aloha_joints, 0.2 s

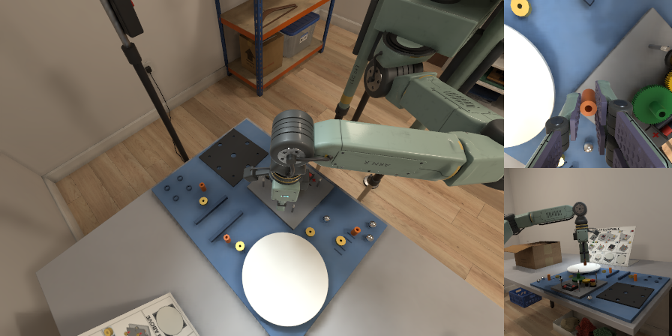R joints -56 106 80 106 72 95 -2, 696 7 126, 1 0 -100, -76 -64 -1, 14. Torso joints 555. Base. Camera 894 137 666, -34 -40 -85, -71 70 -4
[-0.984, 1.844, 1.388, 1.849, 1.264, 1.655, -0.033, 0.12, 0.555, 0.000, 0.000, 0.000]

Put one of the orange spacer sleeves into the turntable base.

[-1.078, 1.839, 1.361, 1.947, 1.241, 1.658, -0.041, 0.07, 0.555, 0.000, 0.000, 0.000]
